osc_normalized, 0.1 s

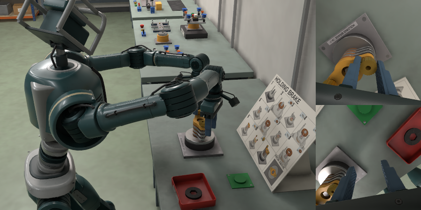R 499 -166 182, 1 1 -100, -68 -74 -1, 47. L 545 50 141, 0 0 -100, 86 52 0, 28. Base. Camera -27 -1226 883, 27 85 -46, 95 -31 -1

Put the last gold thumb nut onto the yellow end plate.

[0.000, 0.000, 0.000, 0.000, 0.000, 0.000, 0.15, -0.002, 0.000, -0.001, 0.004, -0.001, -0.323, 1.00, 0.000, 0.000, 0.000]
